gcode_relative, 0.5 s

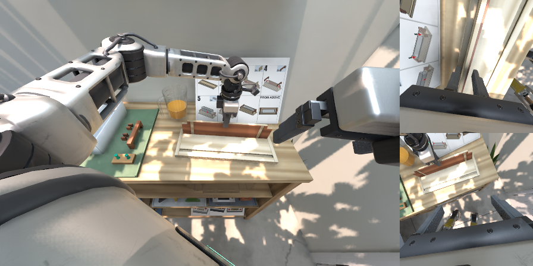R 313 -58 318, 38 14 -91, 34 -94 0, 110. L 508 149 104, 1 0 -100, -90 -44 -1, 27. Base. Head 30 48. Camera 108 39 480, 58 34 -74, 50 -87 0

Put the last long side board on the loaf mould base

T2 G91 G1 X-43.8 Y75.8 Z40.7 A0.2 B-0.3 C11.7 S29.7
